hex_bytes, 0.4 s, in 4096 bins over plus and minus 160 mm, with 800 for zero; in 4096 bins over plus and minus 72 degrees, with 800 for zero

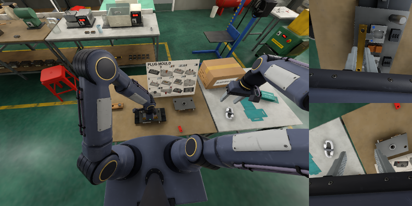R 396 469 288, 0 100 0, -98 0 18, 58. L -35 707 287, -1 100 0, -9 0 100, 13. Base. Camera 786, 0 86 50, 100 0 0

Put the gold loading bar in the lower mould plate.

8008008008008008007977FE802873800800800EDA800800800
